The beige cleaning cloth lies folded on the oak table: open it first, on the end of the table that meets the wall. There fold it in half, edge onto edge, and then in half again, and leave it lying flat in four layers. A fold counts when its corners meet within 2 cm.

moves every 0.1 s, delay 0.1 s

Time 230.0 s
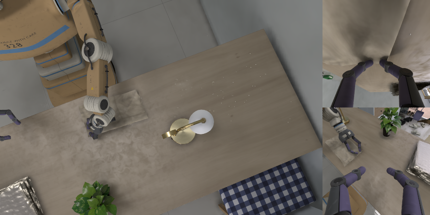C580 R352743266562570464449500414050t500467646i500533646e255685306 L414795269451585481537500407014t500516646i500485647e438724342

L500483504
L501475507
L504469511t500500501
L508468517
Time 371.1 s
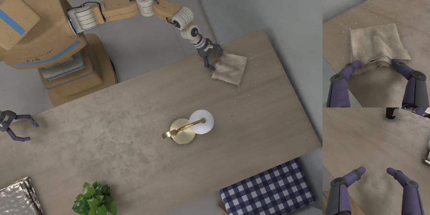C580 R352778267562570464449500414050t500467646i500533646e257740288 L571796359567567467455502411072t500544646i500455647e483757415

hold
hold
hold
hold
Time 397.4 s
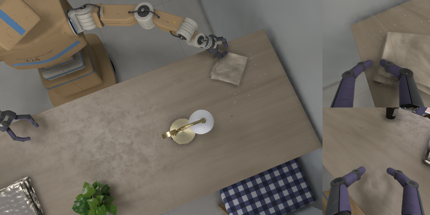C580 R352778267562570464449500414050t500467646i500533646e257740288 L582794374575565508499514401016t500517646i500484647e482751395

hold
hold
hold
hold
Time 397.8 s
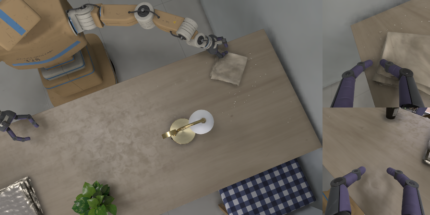C580 R352778267562570464449500414050t500467646i500533646e257740288 L582794374575565508499514401016t500517646i500484647e482751395

hold
hold
hold
hold
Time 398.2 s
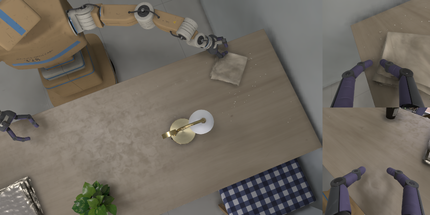C580 R352778267562570464449500414050t500467646i500533646e257740288 L582794374575565508499514401016t500517646i500484647e482751395

hold
hold
hold
hold
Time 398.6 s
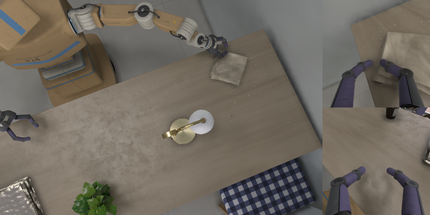C580 R352778267562570464449500414050t500467646i500533646e257740288 L582794374575565508499514401016t500517646i500484647e482751395

hold
hold
hold
hold
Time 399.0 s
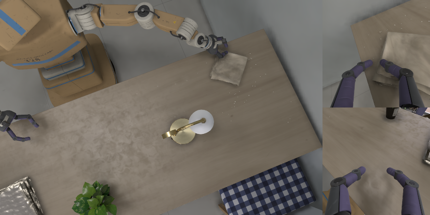C580 R352778267562570464449500414050t500467646i500533646e257740288 L582794374575565508499514401016t500517646i500484647e482751395

L498497502
L499497502
L499497503
L499497503
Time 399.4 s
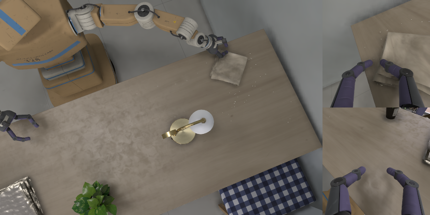C580 R352778267562570464449500414050t500467646i500533646e257740288 L583794374575565508499513401016t500517646i500484647e482751395

L499498504
L499498503
L499498503
L498498503
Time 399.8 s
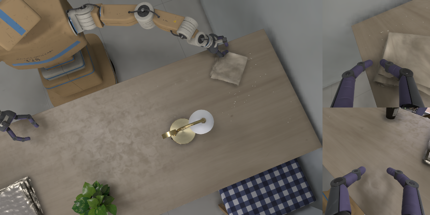C580 R352778267562570464449500414050t500467646i500533646e257740288 L583794375575565508499513401016t500517646i500484647e482751395

L498498503
L499498503
hold
L498498502
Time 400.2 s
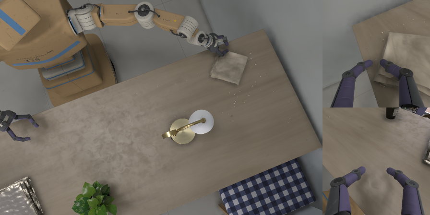C580 R352778267562570464449500414050t500467646i500533646e257740288 L583794376575565508499514401016t500517646i500484647e483751396

hold
hold
hold
hold
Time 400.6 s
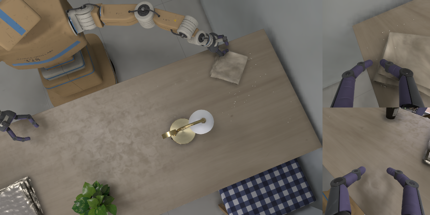C580 R352778267562570464449500414050t500467646i500533646e257740288 L583794376575565508499514401016t500517646i500484647e483751396

hold
hold
hold
hold
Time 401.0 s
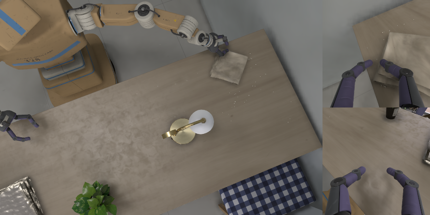C580 R352778267562570464449500414050t500467646i500533646e257740288 L583794376575565508499514401016t500517646i500484647e483751396

hold
hold
hold
hold
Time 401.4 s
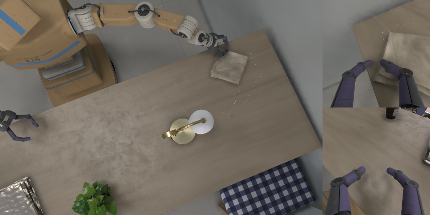C580 R352778267562570464449500414050t500467646i500533646e257740288 L583794376575565508499514401016t500517646i500484647e483751396

hold
hold
hold
hold
